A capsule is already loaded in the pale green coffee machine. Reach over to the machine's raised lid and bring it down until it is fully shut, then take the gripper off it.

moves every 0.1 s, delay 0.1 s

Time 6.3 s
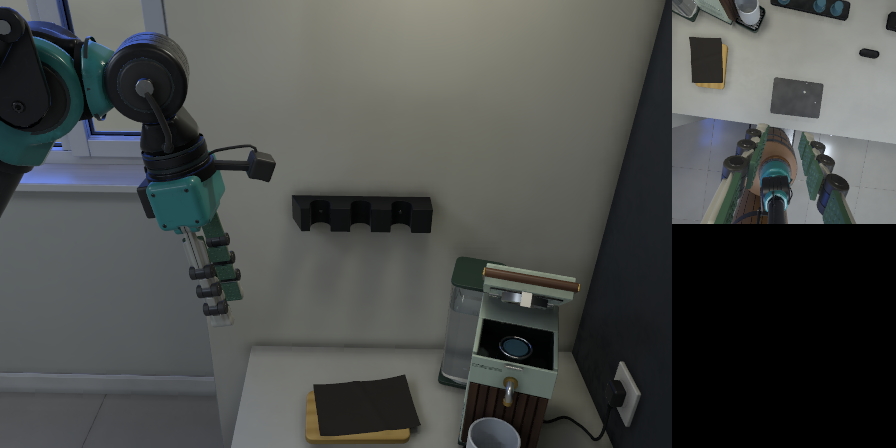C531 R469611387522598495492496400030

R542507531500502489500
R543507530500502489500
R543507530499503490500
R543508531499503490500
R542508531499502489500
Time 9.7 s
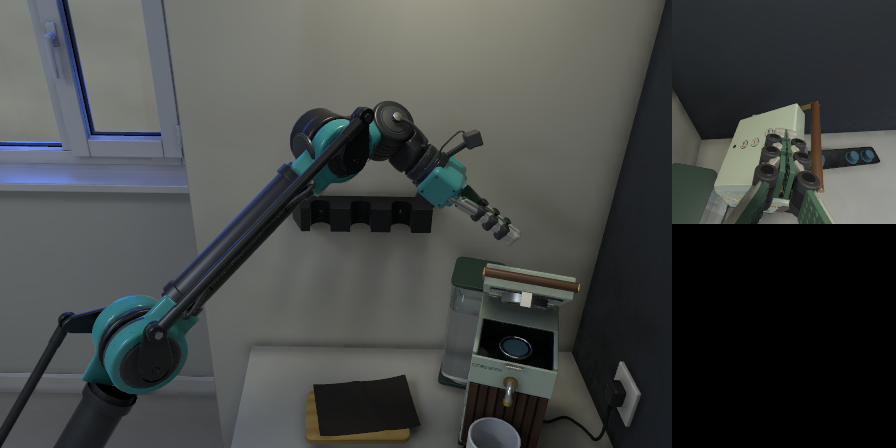C531 R566633457578557476470500404000

R497513499
R496519498
R495522495
R494522488
R493522482
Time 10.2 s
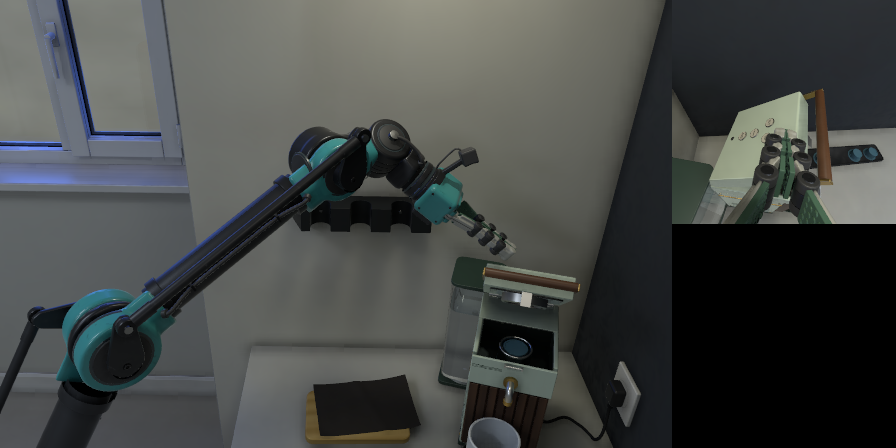C531 R565642456579557476470500404000

R492523479
R493523479
R493524482
R494525484
R495523487
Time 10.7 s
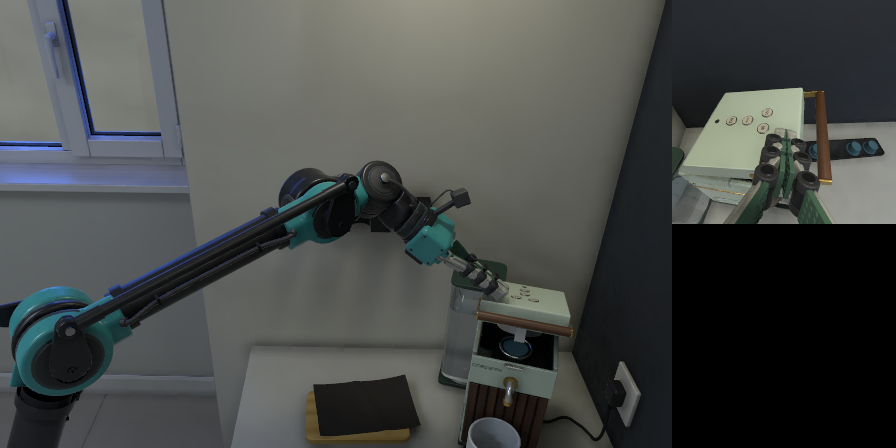C531 R562655447579557476471500404000

R496520490
R497516493
R498513495
R498509498
R498505499
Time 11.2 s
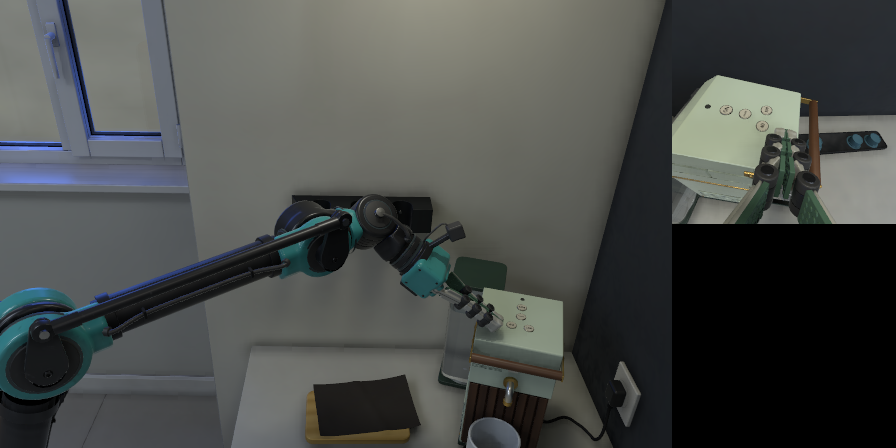C531 R560666442579557476471500404000

R499502500
hold
hold
R496491500
R492481502500500500540
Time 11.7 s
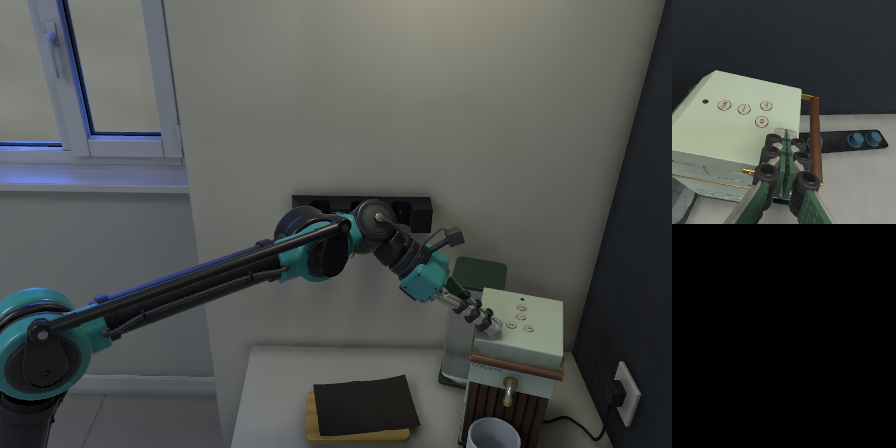C531 R560667442578557476470500404000

R485471504500500500540
R479467505500500500540
R473468507500500500540
R470472509500500500540
R470478508500500499540
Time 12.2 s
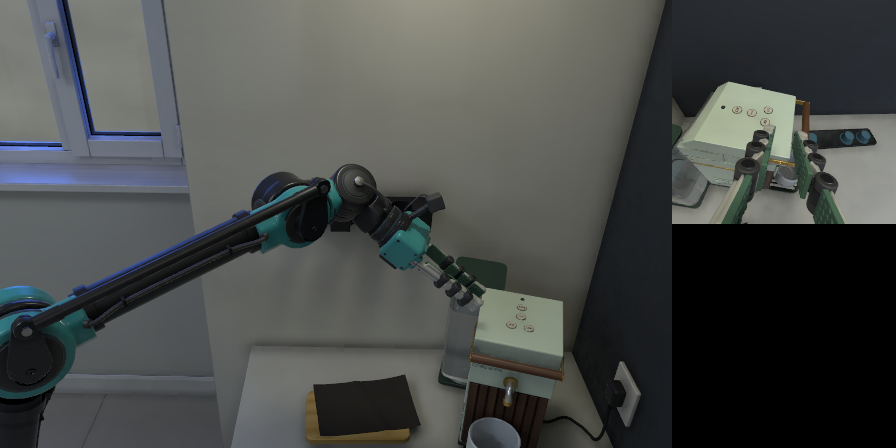C531 R550653445578558476471500404030

R473484507500500499540
R480489505500500500540
R486493503500500500540
R493497501500500500540
R497498500500500500540
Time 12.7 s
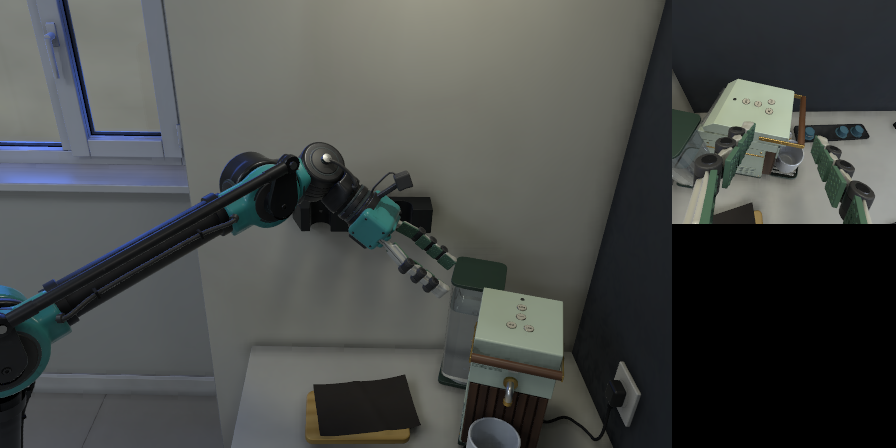C531 R539647448578557476471500404074

R499498499500500500535
R499498499
hold
hold
hold
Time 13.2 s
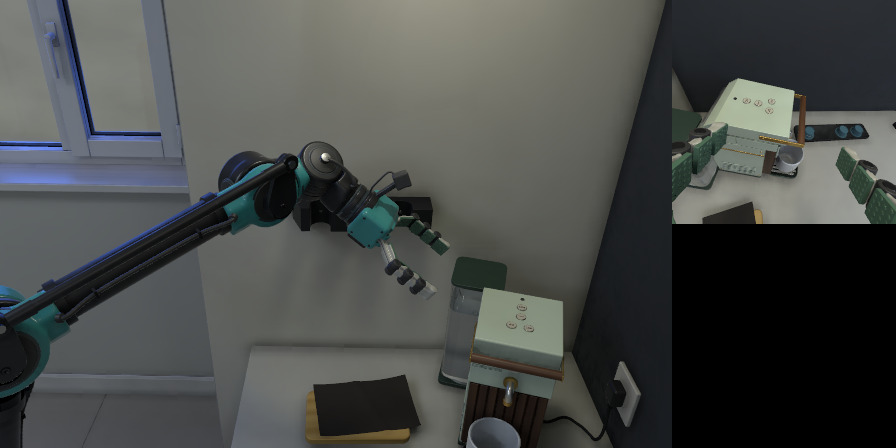C531 R539647449578557476471500404116

hold
hold
hold
hold
hold
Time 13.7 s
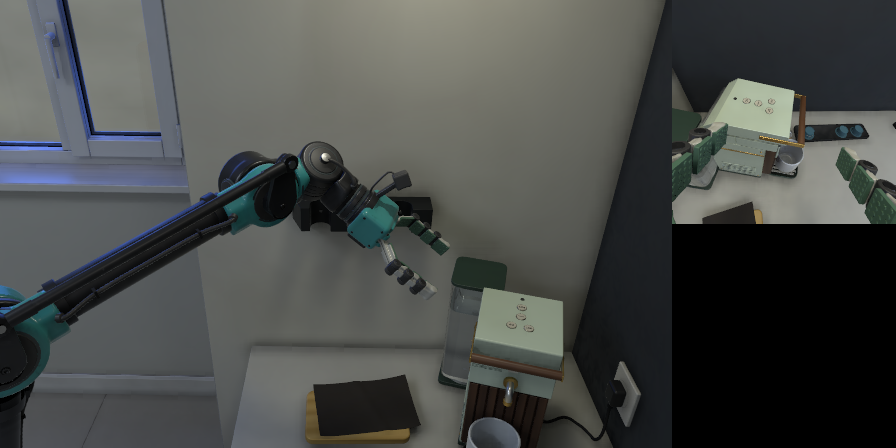C531 R539647448578557476471500404116

hold
hold
hold
hold
hold
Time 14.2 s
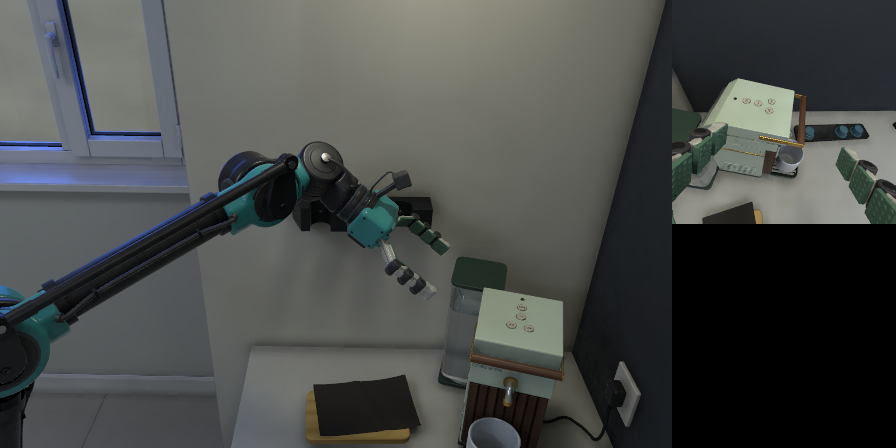C531 R539647448578557476471500404116

done
